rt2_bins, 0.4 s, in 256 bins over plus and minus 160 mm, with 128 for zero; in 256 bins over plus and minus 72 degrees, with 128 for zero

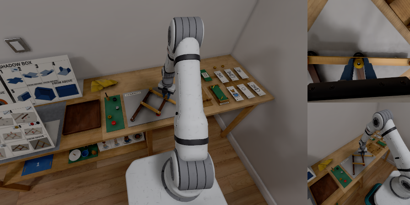R 575 -102 52, 0 -2 -100, -67 -74 1, 24. Base. Head -14 53. Camera -4 132 803, 58 -15 -80, -24 -97 0

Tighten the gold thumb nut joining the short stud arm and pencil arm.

0 128 128 128 128 128 128 166 128 128 128 128 128
